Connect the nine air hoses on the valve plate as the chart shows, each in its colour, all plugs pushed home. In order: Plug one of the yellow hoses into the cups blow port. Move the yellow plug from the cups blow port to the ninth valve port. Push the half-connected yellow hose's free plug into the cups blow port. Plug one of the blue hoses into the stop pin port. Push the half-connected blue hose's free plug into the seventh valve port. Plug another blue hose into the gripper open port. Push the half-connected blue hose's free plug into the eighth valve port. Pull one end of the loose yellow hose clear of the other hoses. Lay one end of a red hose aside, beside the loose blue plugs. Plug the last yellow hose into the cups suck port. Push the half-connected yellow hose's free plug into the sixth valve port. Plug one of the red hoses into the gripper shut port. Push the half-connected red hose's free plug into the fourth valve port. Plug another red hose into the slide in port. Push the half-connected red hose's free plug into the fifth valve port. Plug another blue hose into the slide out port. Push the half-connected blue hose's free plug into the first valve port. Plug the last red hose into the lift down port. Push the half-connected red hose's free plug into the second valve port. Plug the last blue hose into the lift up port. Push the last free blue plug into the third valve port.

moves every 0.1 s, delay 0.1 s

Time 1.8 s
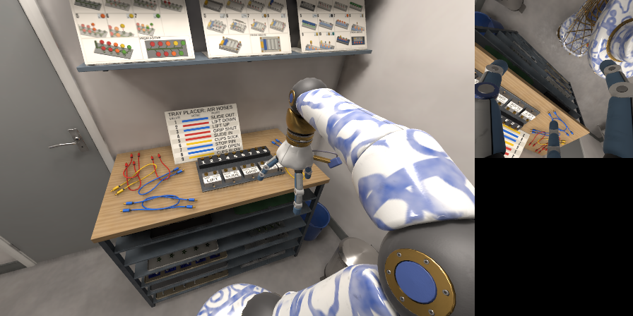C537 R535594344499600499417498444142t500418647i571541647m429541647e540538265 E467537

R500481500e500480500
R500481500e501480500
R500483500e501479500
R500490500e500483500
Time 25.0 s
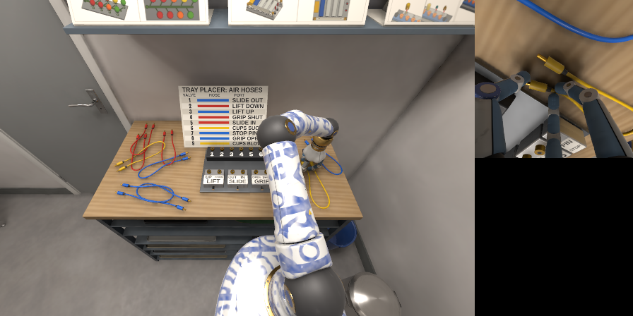C550 R583676386500600503518502402033t500451647i510506647m488506646e524580339 E500550

Ri503502500m497502500
Ri503502500m497503500
Ri503502500m497503500
Ri503502500m497503500
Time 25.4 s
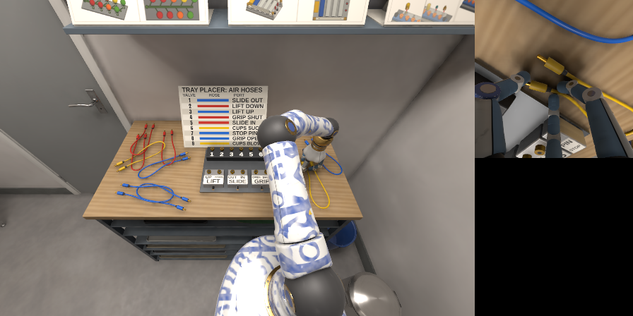C550 R583676386500600502518502402036t500451647i513508647m488507645e524580339 E500550

Ri503502500m497502500
Rt500500499i503502499m496502500
Ri503502500m495502502
Rm493503503
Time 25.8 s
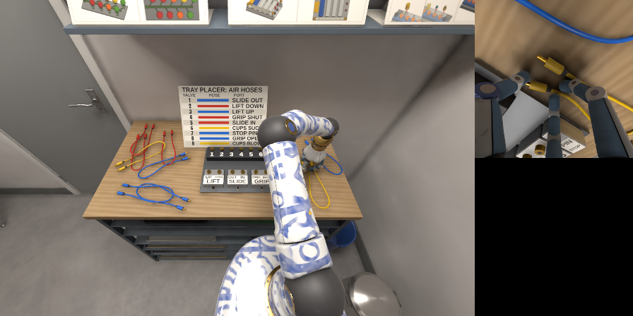C550 R583676386500600502518502402038t500451647i516510646m489507644e524580339 E500550

R500498500m492503503
R498491500m492502503
R497485500m492502502
R498488500m492502502
